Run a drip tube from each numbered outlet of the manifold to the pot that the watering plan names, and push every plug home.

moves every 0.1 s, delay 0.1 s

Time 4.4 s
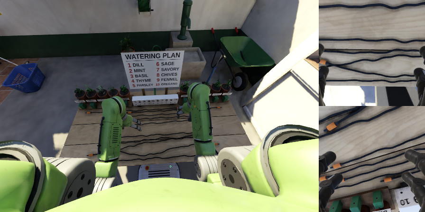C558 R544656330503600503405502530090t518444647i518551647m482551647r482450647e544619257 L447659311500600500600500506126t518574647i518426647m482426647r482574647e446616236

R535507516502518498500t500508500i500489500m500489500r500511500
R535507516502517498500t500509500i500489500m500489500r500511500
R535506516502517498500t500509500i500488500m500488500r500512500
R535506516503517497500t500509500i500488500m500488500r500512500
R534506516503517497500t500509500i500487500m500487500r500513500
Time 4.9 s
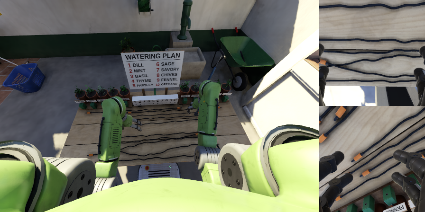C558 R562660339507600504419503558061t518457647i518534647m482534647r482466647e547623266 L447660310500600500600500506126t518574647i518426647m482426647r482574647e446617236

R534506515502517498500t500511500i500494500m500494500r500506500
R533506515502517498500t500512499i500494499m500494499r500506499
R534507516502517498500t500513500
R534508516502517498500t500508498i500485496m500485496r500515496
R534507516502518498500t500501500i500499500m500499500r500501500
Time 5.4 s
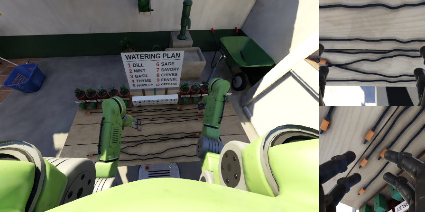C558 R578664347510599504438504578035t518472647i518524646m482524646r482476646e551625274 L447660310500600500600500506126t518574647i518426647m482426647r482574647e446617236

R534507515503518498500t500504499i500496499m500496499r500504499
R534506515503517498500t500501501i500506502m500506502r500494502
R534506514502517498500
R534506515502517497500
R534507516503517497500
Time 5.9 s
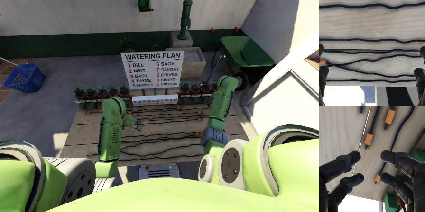C558 R596668355514599502465503594028t518477647i518521646m482521646r482479646e559625285 L447659310500600500600500506126t518574647i518426647m482426647r482574647e446617236

R531506516503515498500
R528505513502513498500
R520503510502511499500
R513502507502508499500
R506500503501504499500
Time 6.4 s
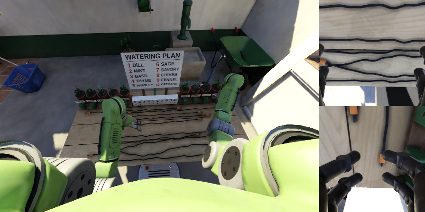C558 R611671362517599501490501600030t518477647i518523647m482523647r482477647e567622294 L447659310500600500600500506126t518574647i518426647m482426647r482574647e445617236

R501499500
hold
hold
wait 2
R498499499
hold
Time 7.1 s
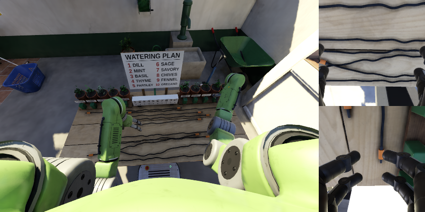C558 R613672363518598501494500600030t518477647i518523647m482523647r482477647e568621295 L447659310500600500600500506126t518574647i518426647m482426647r482574647e445617236

hold
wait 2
L499500499500498500500
L499500500500496500500
L499500501500493500500
L499500502500490500500
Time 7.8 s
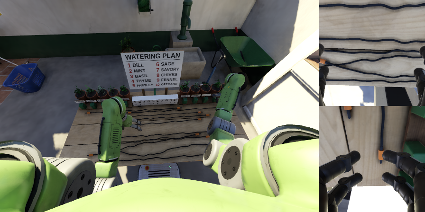C558 R613672363518598501494500600030t518477647i518523647m482523647r482477647e567621295 L447660310500600499600500510126t518574647i518426647m482426647r482574647e445617236

L499501502500487500500
L499501503500484500500
L498501504500481501500e500500505
L498500505501478501500
L498501505501476500500
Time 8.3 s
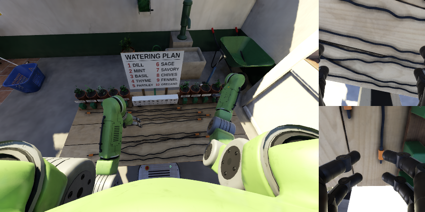C558 R613672363518598501494500600030t518477647i518523647m482523647r482477647e567621295 L447661313499600499593501537126t518574647i518426647m482426647r482574647e445618239

L498501506501473500500e500501507
L498501507500471501500
L498501508500468501500e500500509
L498502508501466501500
L498501508501464500500e500501509
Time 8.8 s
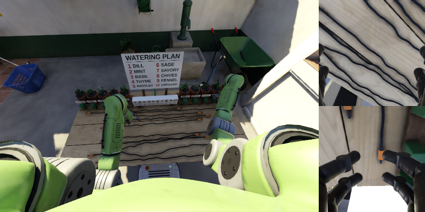C558 R613673363518598501494500600030t518477647i518523647m482523647r482477647e567622295 L446662316498600499567502574126t518574647i518426647m482426647r482574647e446620242

Re500504500 L498500509501462500500
L497500509501460501500e500500511
L497501510501459501500
L498499511502458501500e500498511
Re500503500 L497500511502457501500
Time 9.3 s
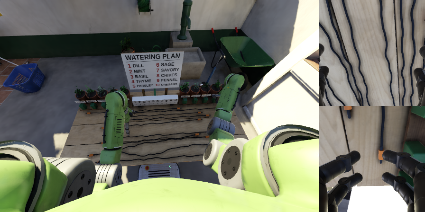C558 R613673363518598501494500600030t518477647i518523647m482523647r482477647e567622295 L445663322498600499497501600126t518574647i518426647m482426647r482574647e446621249

L497499511502456501500e500499512
L497499511502455501500
R500497499 L498498512502454501500e500497513
Re500503500 L497499512502454501500
L497498512502454501500e500498513
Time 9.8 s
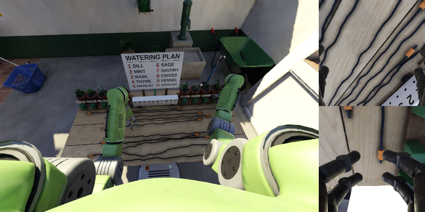C558 R613673363518598501494500600030t518477647i518523647m482523647r482477647e567623295 L444663328496600499426498567126t518574647i518426647m482426647r482574647e446622255

L497498511503455501500
L497497511503456501500e500496512
Re500504501 L497498511503456501500
L497497511503456501500e500496513
L497498511503458501500
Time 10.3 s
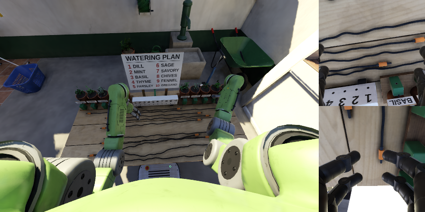C558 R613673363518598501494500600030t518477647i518523647m482523647r482477647e567622295 L443662335494600500400494494126t518574647i518426647m482426647r482574647e446621262

L498495511503459501500e500494512
Re500504501 L498497509503461500500
L497496509503462500500e500496511
R499499499 L497497508503464501500
L498495509503467501500e500494510
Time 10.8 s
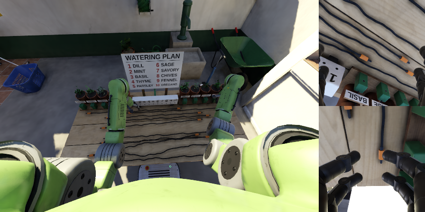C558 R613674363518598501494500600030t518477647i518523647m482523647r482477647e567622294 L441661340493600499429495430126t518574647i518426647m482426647r482574647e446620267

Re500504501 L498498508503469501500
L497496507503471500500e500496509
L498497506502473500500
L498495505502476501500
L498498504502479501500e500498506
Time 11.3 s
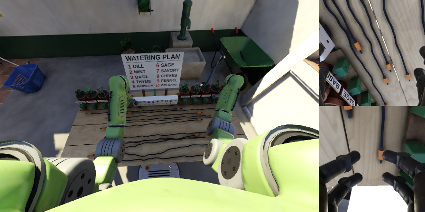C558 R613674363518598501494500600030t518477647i518523647m482523647r482477647e567623294 L441660345492600499474497403126t518574647i518426647m482426647r482574647e446619271

Re500504501 L498497504502482500500
L499497503502485500500e500497505
L499499502501488500500
L499498501501491500500
L498500500501494500500
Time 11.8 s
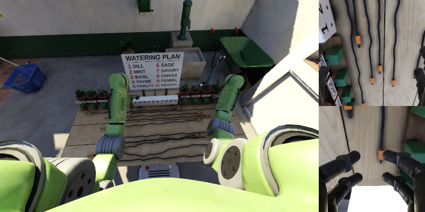C558 R613674363518598501494500600030t518477647i518523647m482523647r482477647e567623294 L440659347491600499502499400126t518574647i518426647m482426647r482574647e446618273

L499499500
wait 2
L499499499500500500500
hold
R499500499 L499500499
R499506499e500507501 L500507499e500507501
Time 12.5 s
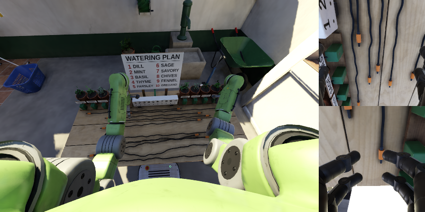C558 R613674363518598501494500600030t518477647i518523647m482523647r482477647e567623294 L440659347491600500506500400126t518574647i518426647m482426647r482574647e446618273

R499515499e500516501 L500515499e500516501
R499523499e500523501 L499523499e500523501
R500525499e500524500 L499526499e500526501
R499525499e500524500 L499526499e500526501
R499521499e500523501 L499521499e500523501
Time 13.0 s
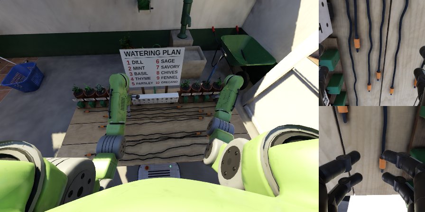C558 R613675363518598501494500600030t518477647i518523647m482523647r482477647e567623294 L440660347491600499506500400126t518574647i518426647m482426647r482574647e446619273

R499513499e500517501 L499513499e500515501
hold
hold
hold
hold
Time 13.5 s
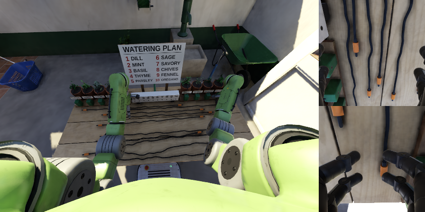C558 R613674363518598501494500600030t518477647i518523647m482523647r482477647e567623294 L440659347491600500506500400126t518574647i518426647m482426647r482574647e446618273

hold
R500499500t500504500i500496500m500496500r500504500 L499502499501500500500t500495500i500505500m500505500r500495500
R501499500501500501500t500510497i500486496m500486496r500514496 L499504500t500490500i500510500m500510500r500490500
R501499500501500502500t500502500i500498500m500498500r500502500 L498505500502500499500t500488500i500512500m500512500r500488500
R501500501501500502500t500509497i500487496m500487496r500513496 L498506501503500498500t500490500i500511500m500511500r500489500
R501500501502500502500t500497502i500505502m500505502r500495502 L498508501503500498500t500493500i500511500m500511500r500489500
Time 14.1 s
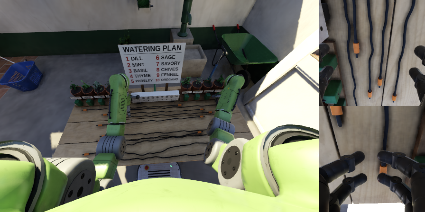C558 R613674363516599502494499600015t518484645i518514645m482514645r482486645e568623295 L440660348492600501506502400113t518565647i518435647m482435647r482565647e445620273

R501499501502500503500t500498501i500504501m500504501r500496501 L498509502503500498500t500495500i500511500m500511500r500489500
R501499501502500503500 L498509502t500495500i500511500m500511500r500489500
R501499502 L498509502503500499500t500494500i500511500m500511500r500489500
R501500502501500502500 L499508502503500498500t500493500i500511500m500511500r500489500
R501500502502500503500 L498508503t500492500i500511500m500511500r500489500
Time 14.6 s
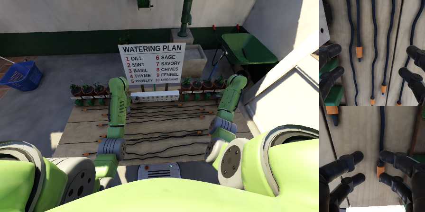C558 R614675365512599504494497600021t518481647i518519646m482519646r482481646e570622295 L439665349494600506506507400084t518553647i518453647m482453647r482547647e445625271

R501500501502500503500 L498508503502500498500t500491500i500512500m500512500r500488500
R501499501502500502500 L499508503502500498500t500491500i500512500m500512500r500488500
R501499501502500502500 L499508503503500498500t500491500i500512500m500512500r500488500
R501500501501500503500 L499508503502500498500t500491500i500512500m500512500r500488500
R501500501501500503500 L499507504502500498500t500488500i500513500m500513500r500487500
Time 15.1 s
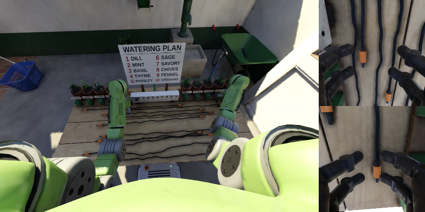C558 R615675366507599507494493600022t518481647i518519646m482519646r482481646e572622296 L439670352498600510507510401054t518540647i518470647m482470647r482530647e444628271

R502499501502500503500 L499507504502500498500t500488500i500506500m500506500r500494500
R501500501 L499508504503500498500t500487500i500505500m500505500r500495500
R501500501502500502500 L499508503503501498500t500494499i500502499m500502499r500498499
R501499501501500502500 L499507503502501498500t500491497i500517495m500517495r500484495
R501499500501500502500 L499505502502500498500t500497500i500501500m500501500r500499500
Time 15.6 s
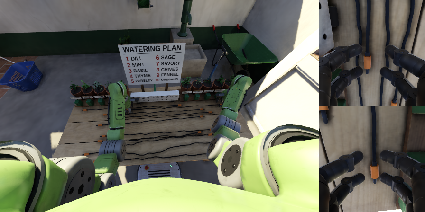C558 R616676367502600509494491599022t518481647i518519646m482519646r482481646e574621296 L439674354501599513506513401028t518524647i518480647m482480647r482520647e443630271

R500498501501500502500 L499504502t500494499i500507498m500507498r500492498
R500499500 L499503501t500483494i500519490m500519490r500480490
L499501501t500499500i500495501m500495501r500505501
Lt500504502
hold
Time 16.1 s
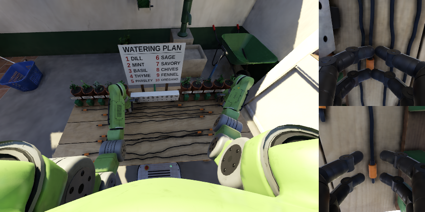C558 R616676368500599510495490599022t518481647i518519646m482519646r482481646e575620297 L439676355503599514507514401005t518513644i518492643m482491643r482509643e443630271

Lr500506502
hold
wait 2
L499499498
hold
hold
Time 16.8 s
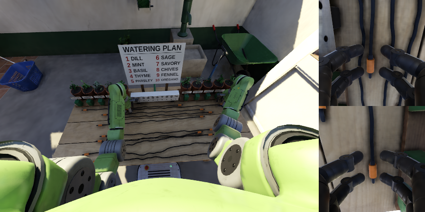C558 R616676368500599510495490599022t518481647i518519646m482519646r482481646e575620297 L439676355503599514507514401022t518519646i518481646m482481646r482519647e443630271

hold
R499500499 L499500499
R499501499 L500502500
R499503500 L500503500
R500504500501499500500 L500504500
R500505500 L499505500
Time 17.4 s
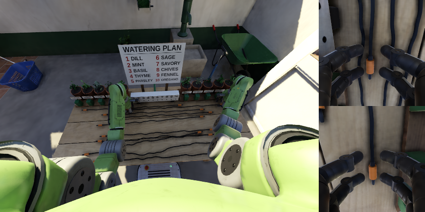C558 R616677368500599510495490599022t518481647i518519646m482519646r482481646e575620297 L439677355503599514507514401022t518519646i518481646m482481646r482519647e443630271

R500504500 L499505500501500499500
R499504500 L499505500
R499504500 L499505500
R499505500 L499505501
R500504500 L499504501
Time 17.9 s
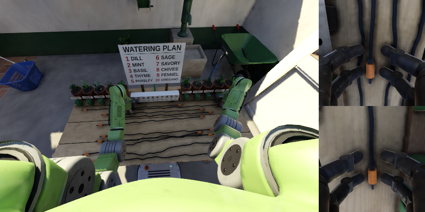C558 R616680369500599511494489599021t518481647i518519646m482519646r482481646e575621297 L439679356503599515507515401022t518519646i518481646m482481646r482519647e443631271

R500503500 L500503500
L500502500
R499499499 L499500499
L499499499
hold
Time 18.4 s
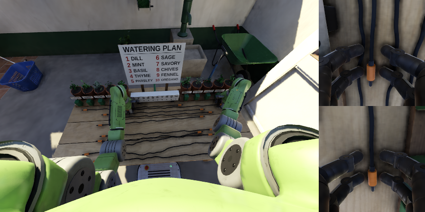C558 R616681369500599511494489599021t518481647i518518646m482519646r482481646e575621297 L439681356503599515507515401022t518519646i518481646m482481646r482519647e443632271

Ri500501501
Ri500502501
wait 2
R499499500501499500500
R499499499502499500500 L499501499
R499499499502500500500
Ri500500499
